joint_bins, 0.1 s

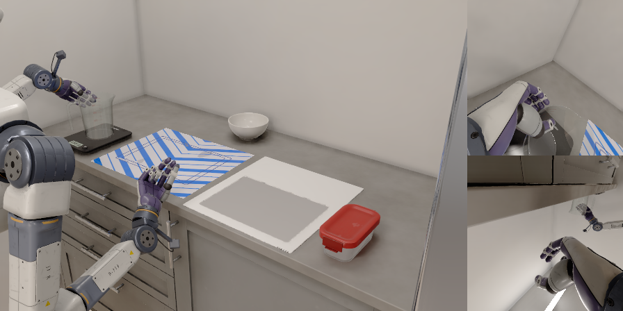R joints -19 4 -8 115 -31 30 -94, 473 -144 128, 63 -17 76, 44 88 -16, 36, tips 15 22 124, 24 72 125, 6 72 126, -10 40 66, -21 39 60. L joints 28 54 -7 91 46 -59 84, 664 465 140, 59 -53 -61, -56 -81 16, 30, tips 15 -24 124, 21 -69 125, 4 -67 125, -13 -70 121, -28 -69 110. Torso joints 730. Base. Camera -324 -1005 714, 70 57 -43, 63 -78 -1

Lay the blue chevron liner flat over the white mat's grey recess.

127 124 127 127 130 130 129 95 128 128 128 128 128 128 128 128 128 128 128 128 128 128 128 128 128 128 128 128 128 128 92 128 128 128 128 128 128 128 128 128 128 128 128 128 126 127 128 128 128 128
